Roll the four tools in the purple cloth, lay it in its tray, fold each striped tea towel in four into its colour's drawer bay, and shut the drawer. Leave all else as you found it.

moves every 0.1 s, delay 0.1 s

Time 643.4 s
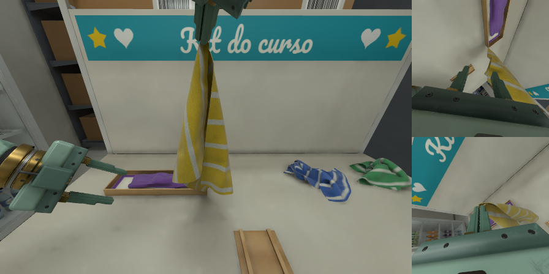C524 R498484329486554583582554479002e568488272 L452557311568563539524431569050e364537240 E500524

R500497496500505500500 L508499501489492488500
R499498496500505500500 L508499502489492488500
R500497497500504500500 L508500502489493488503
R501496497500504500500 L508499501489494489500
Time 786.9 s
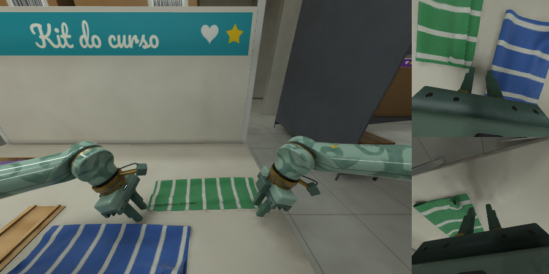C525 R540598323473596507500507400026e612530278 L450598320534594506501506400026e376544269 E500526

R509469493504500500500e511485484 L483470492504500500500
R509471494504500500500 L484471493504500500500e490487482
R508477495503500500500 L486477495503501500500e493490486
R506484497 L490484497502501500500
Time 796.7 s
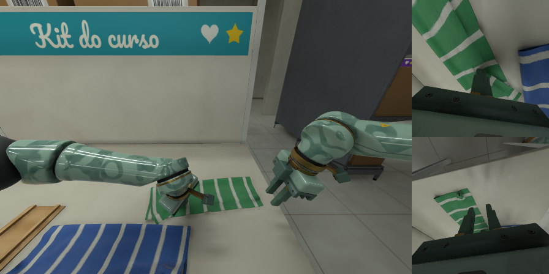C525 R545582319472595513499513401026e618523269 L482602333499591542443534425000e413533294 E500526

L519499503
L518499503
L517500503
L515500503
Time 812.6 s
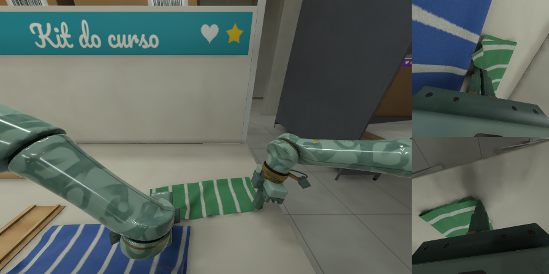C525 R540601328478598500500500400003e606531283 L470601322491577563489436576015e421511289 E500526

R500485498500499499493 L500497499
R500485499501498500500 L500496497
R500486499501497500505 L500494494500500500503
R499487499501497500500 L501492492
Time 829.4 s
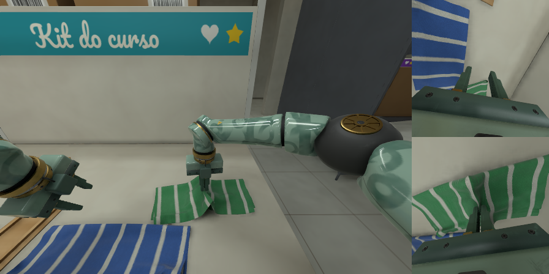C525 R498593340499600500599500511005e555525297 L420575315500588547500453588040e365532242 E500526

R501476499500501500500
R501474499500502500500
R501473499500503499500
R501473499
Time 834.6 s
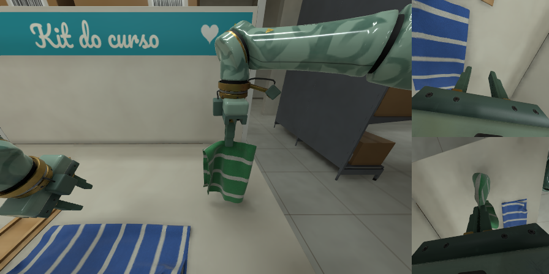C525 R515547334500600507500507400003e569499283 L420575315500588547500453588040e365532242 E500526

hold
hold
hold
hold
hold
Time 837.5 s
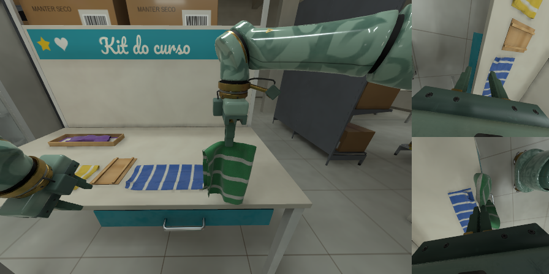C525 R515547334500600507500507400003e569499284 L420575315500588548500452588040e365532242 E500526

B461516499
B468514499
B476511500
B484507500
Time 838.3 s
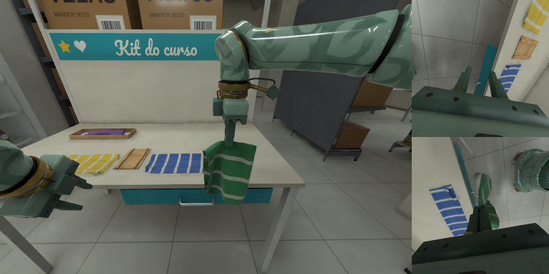C525 R515547334500600507500507400003e569499283 L420575315500588548500452588040e365532242 E500526

hold
hold
hold
hold
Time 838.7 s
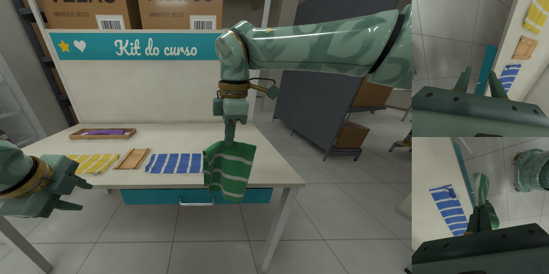C525 R515547334500600507500507400003e569499283 L420575315500588547500453588040e365532242 E500526

hold
hold
hold
E500508
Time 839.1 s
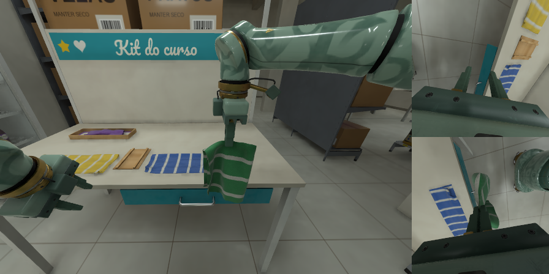C525 R515547334500600507500507400003e569499283 L420575315500588547500453588040e365532242 E500526

E500531
E500558
E500575
E500570
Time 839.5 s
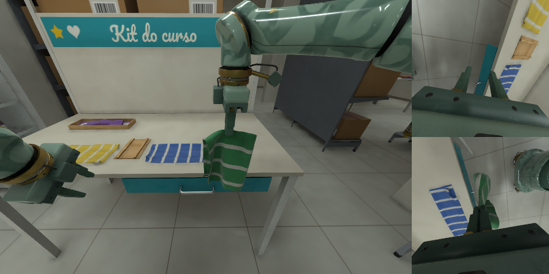C531 R515545335500600507500507400003e569497284 L420573315500588547500453588040e365530243 E500532

hold
hold
hold
hold
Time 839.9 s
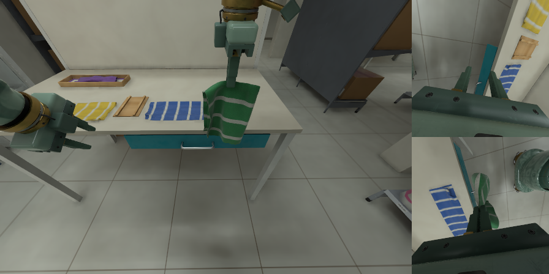C545 R515540337500600507500507400003e569492286 L420568317500588547500453588040e365525245 E500545

hold
hold
hold
hold
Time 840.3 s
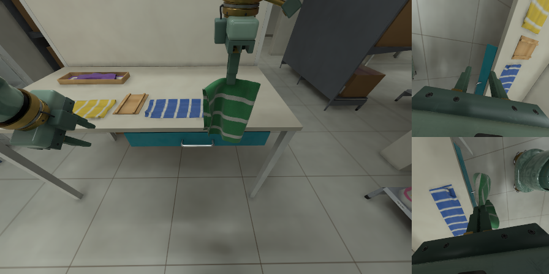C545 R515539337500600507500507400003e569491286 L420568318500588547500453588040e365525245 E500546

R507500498500500501500 L508501501
R515500498500500502500 L517504504499500500503
R522500497500500503500 L525507506
R526500497500500503500 L529509507499500500495
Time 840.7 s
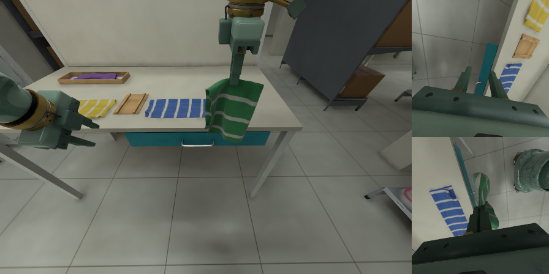C545 R518540337499600507500507400003e573492286 L423569318500588547500453588043e366523248 E500546

R530499497500500503500 L532511508499499500500
R534500497500500504500 L535512510
R535501497500500504500 L537514511499500500500
R535501497500499504500 L538515510499500499497e528492536
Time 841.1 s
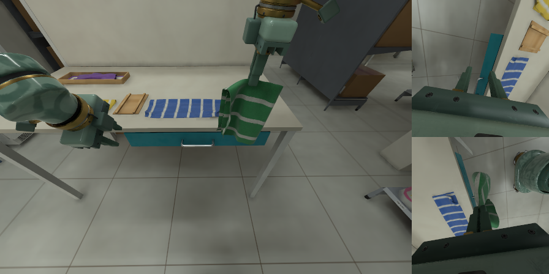C545 R530540336493600507500507400003e586493283 L436573322499589546500454589038e374517262 E500546

R535500497499499504500 L538516511499500499507
R536500497499500504500 L537516511499500500500
R534501497500500503500 L535516511499500500500
R531500497500500503500 L532514511499500499500
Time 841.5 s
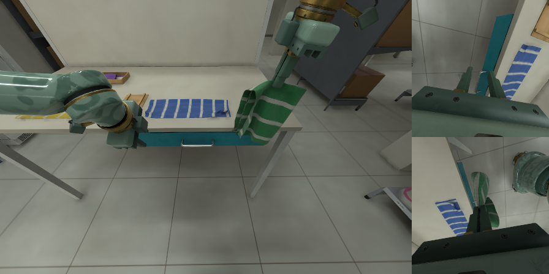C545 R545541335487599507501507400003e599497278 L452581327499590543499457590035e387515278 E500546

R526500497500500503500 L529515513
R523500497500500502500 L527517514499500500497
R518501498500500501500 L529520515
R513500499 L530523515
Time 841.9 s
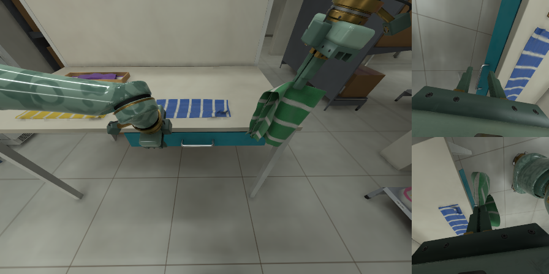C545 R558541334483598507501507400003e609500272 L467589334499591541499459591032e403519291 E500546

R509500499 L530525516500501499500
R506500499 L528525516499500499497
R504500500 L527523516499500500507
R504500500 L525522515
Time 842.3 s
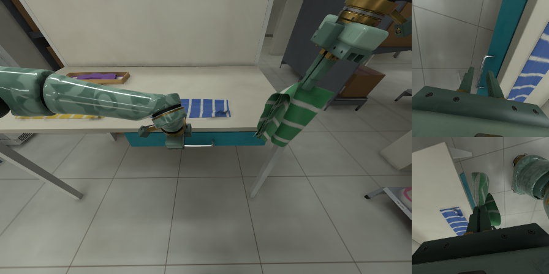C545 R561542334482598507501507400003e610501271 L478598340500592540499460592029e413525297 E500546

R503500499 L521519514
R502500499 L516515512
R502499499 L511510509500500499500
L507507505
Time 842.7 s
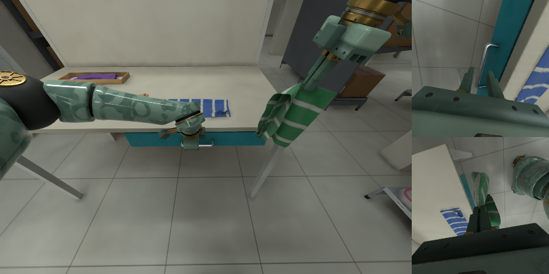C545 R562542334482598507501507400003e611501270 L488607346499592540499460592029e424532301 E500546

hold
L501500500
hold
hold
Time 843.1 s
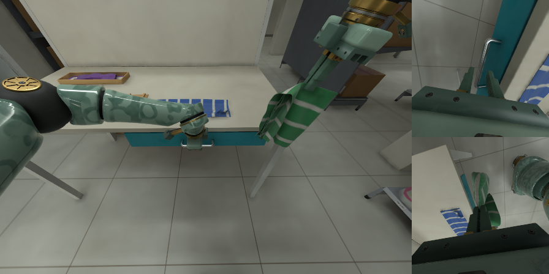C545 R563542334482598507501507400003e611501270 L490609347500592539499461592029e426534302 E500546

hold
hold
L499499499
L498499499
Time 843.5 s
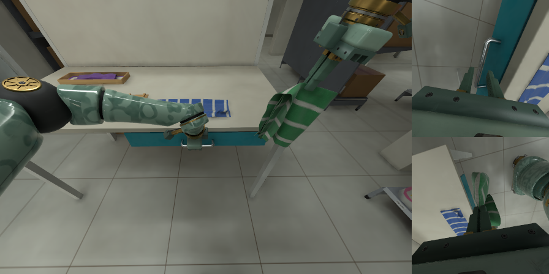C545 R563542334482598507501507400003e611501270 L490609347500592539499461592029e426534302 E500546

hold
hold
hold
hold
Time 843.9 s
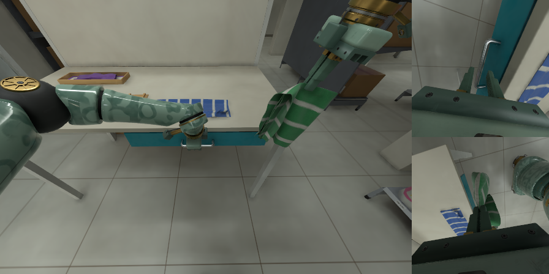C545 R563542334482598507501507400003e611501270 L489609347500592539499461592029e426533301 E500546

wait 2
L500505501
L500510504500500500503
L500514505499500501500
R500500499500500501500 L500515506499500501495
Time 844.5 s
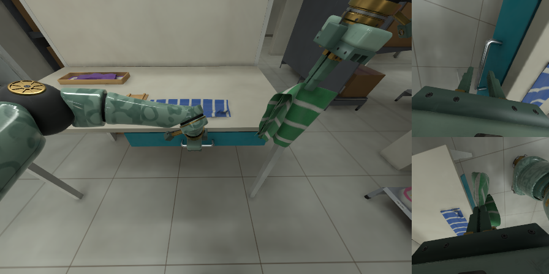C545 R563542334482598507501507400003e611501270 L489612348500592539499461592032e426535302 E500546

L500516506
L500514506
L500511504
L500507503
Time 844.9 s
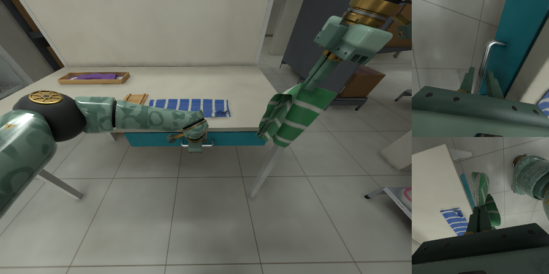C545 R563542334482598507501507400003e611501270 L489618351499592538499462592027e429540302 E500546

L500503502
L500501500500500500503
hold
L500499499500500500490
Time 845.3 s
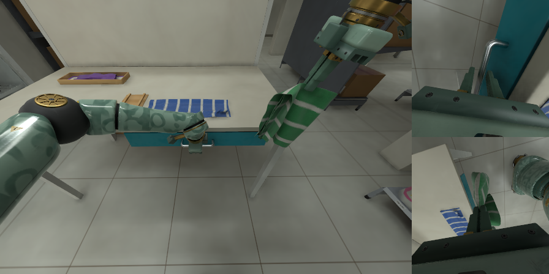C545 R563542334482598507501507400003e611501270 L489620352499592538499462592030e429541302 E500546

hold
hold
hold
L500499500500500500492
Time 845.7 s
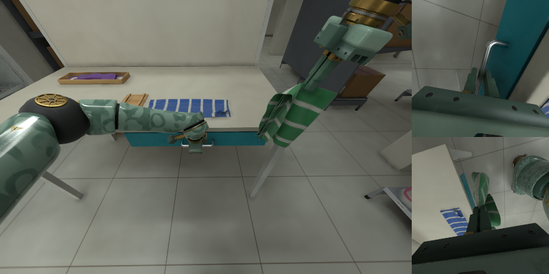C545 R563542334482598507501507400003e611501270 L489620352499592538499462592017e429541302 E500546

hold
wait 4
L500500499500501500500
L500499498499501500500
L500499496
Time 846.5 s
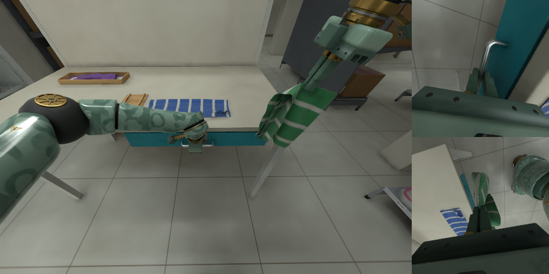C545 R563542334482598507501507400003e611501270 L489620352499593538499462592012e429541302 E500546

L501499494499501500500
L501499492499501500500
L501499491
L501499488498501500500
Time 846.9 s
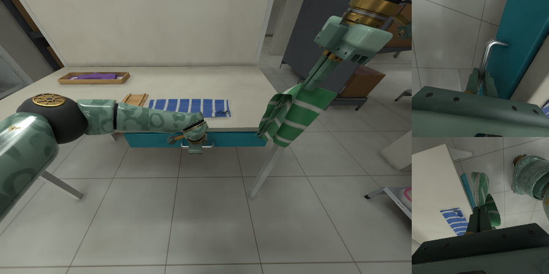C545 R563542334482598507501507400003e611501270 L489620350500593537499463593012e429541302 E500546

L501499485
L501499482498501500500
L501499480
L501499480498501500500
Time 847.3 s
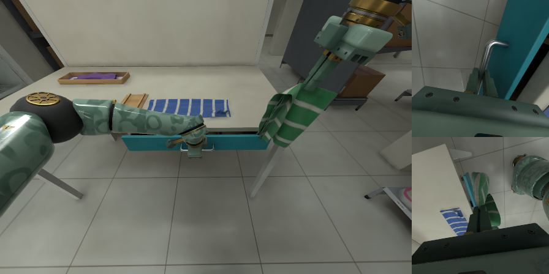C545 R563542334482598507501507400003e611501270 L489620344500594535499465594012e427540302 E500546

L501499481
L501499485498501501500
L501500489
L501500493
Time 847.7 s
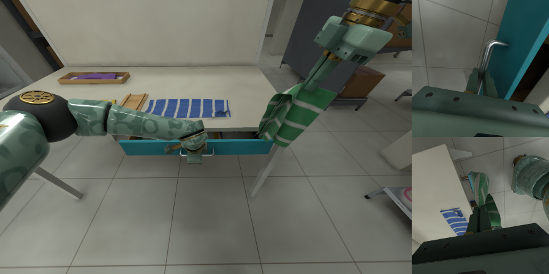C545 R563542334482598507501507400003e611501270 L490620338500594533499467594012e425540302 E500546

hold
hold
hold
L501500496
L501500492499501500500
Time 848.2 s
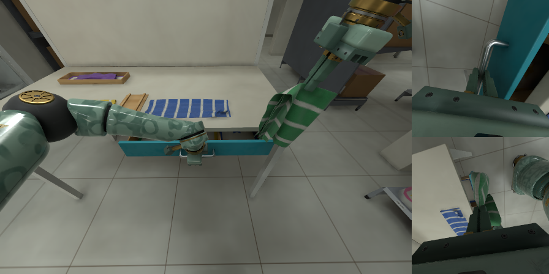C545 R563542334482598507501507400003e611501270 L490620337500594533499467594012e425539302 E500546

L501500487498501500500
L501500483497501500500
L501500479497501501500
L501500476497501501500
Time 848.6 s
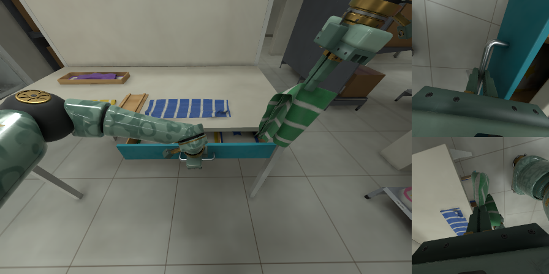C545 R563542334482598507501507400003e611501270 L490620332501595531498469595012e424539301 E500546

L501500474497501501500
L501500472496501500500
L501500471496501500500
L501500471496501501500
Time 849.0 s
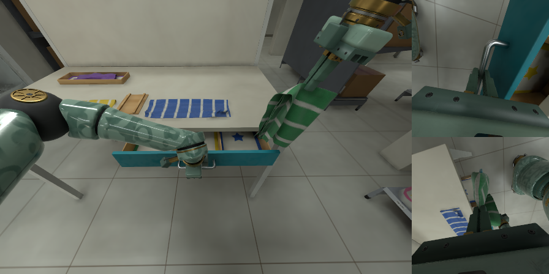C545 R563542334482598507501507400003e611501270 L490620322500596527499473596012e423538301 E500546

L501500471496501501500
L501500471496501500500
L501500473496501500500
L500500475496501501500
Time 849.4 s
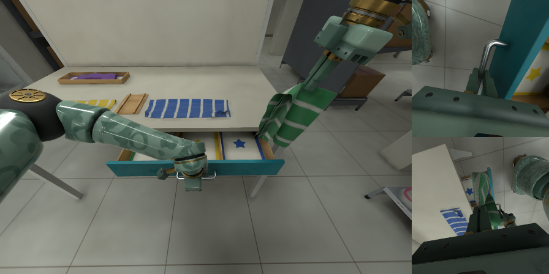C545 R563542334482598507501507400003e611501270 L490620311500597523498477597012e423539301 E500546

L500500478496501501500
L500500480
L500500484498501500500
L500500489
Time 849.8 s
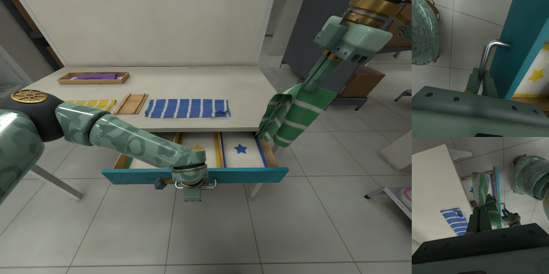C545 R563542334482598507501507400003e611501270 L490620303500598519499481598012e423539301 E500546

L500500493
L500500496499501501500
hold
hold
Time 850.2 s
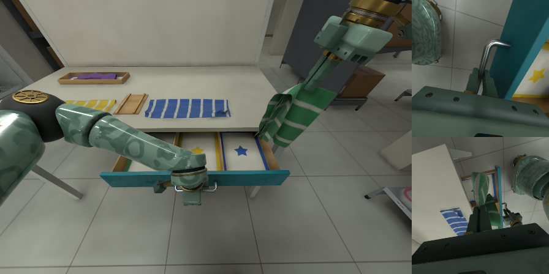C545 R563542334482598507501507400003e611501270 L490620301500598518499482598012e423539301 E500546

hold
L500500497
L500500495499501500500
L500500493498501500500
L500500492
L500500492498501501500
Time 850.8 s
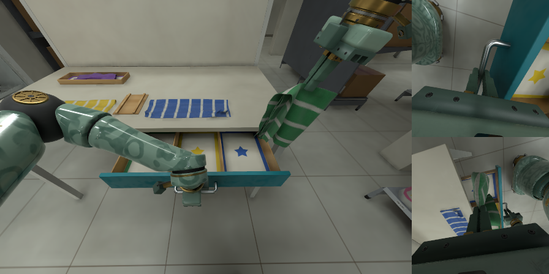C545 R563542334482598507501507400003e611501270 L490620299500599517499483599012e423540301 E500546

L500500492498501501500
L500500492498501501500
L500500492498501500500
L500500492498501500500
